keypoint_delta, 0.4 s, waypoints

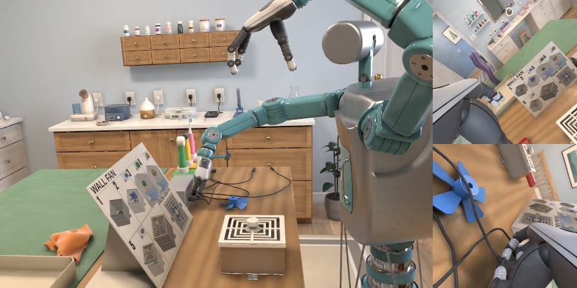R -103 549 1430, -37 93 5, -6 3 -100, 6, tips 19 32 107, 21 60 108, 6 46 63. L 94 64 885, 0 100 0, 99 0 -14, 96, tips 15 12 123, 21 -106 124, 4 -106 125. Base. Camera 580, -1 25 97, 100 5 0

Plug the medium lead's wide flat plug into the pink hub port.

R498500500499501493500500505t500518490i501483489m500500499 L499500500 B500500500
